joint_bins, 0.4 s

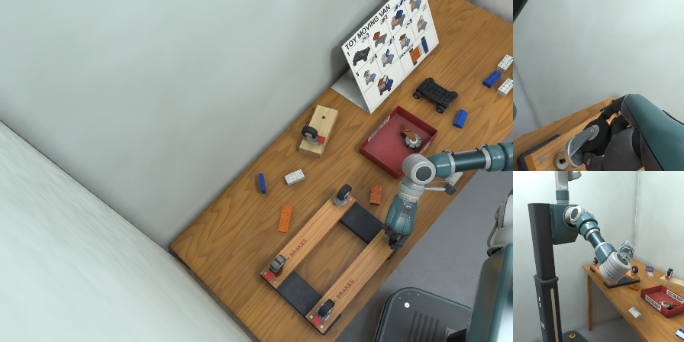R joints -24 56 4 130 95 -67 -83, 292 -160 135, 20 23 -95, -19 96 20, 28, tips 16 22 123, 17 84 124, 6 46 63, -10 43 56, -22 41 51. Torso joints 758. Base. Camera 358 271 1413, 28 -34 -90, -91 -38 -14

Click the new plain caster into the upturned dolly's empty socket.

123 127 130 128 127 129 125 33 127 128 128 128 128 128 128 128 128 128 128 128 128 128 128 128 128 128 128
